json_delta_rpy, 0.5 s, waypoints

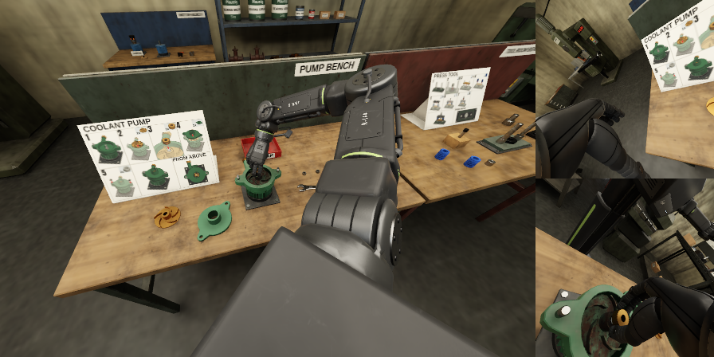R 385 -426 134, 16 5 -98, -33 95 0, 23, tips 14 19 105, 20 54 105, 5 54 105, -9 35 47, -18 35 43. L 559 102 305, 0 0 -100, -100 0 0, 81, tips 13 10 103, 18 -89 104, 3 -90 105, -11 -90 102, -24 -88 86. Base. Head -56 48. Camera 98 -67 598, 38 -56 -74, -83 -56 0

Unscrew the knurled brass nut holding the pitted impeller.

{"right": {"position": {"x": 2.7, "y": 1.0, "z": 0.1}, "rotation": {"roll": -1.4, "pitch": 4.8, "yaw": -47.4}, "grip": 0.48, "thumb": {"thumb_x": -1.1, "thumb_y": -5.3, "thumb_z": -1.2}, "index": {"index_x": 0.0, "index_y": 9.4, "index_z": 0.0}, "middle": {"middle_x": 0.0, "middle_y": 11.1, "middle_z": -1.0}, "ring": {"ring_x": 0.0, "ring_y": -1.1, "ring_z": 6.3}, "little": {"little_x": 0.0, "little_y": -1.0, "little_z": 3.0}}, "left": {"position": {"x": 0.3, "y": 0.2, "z": -0.2}, "rotation": {"roll": 0.0, "pitch": 0.1, "yaw": 0.0}}, "head": {"pan": 0.1, "tilt": 0.0}}
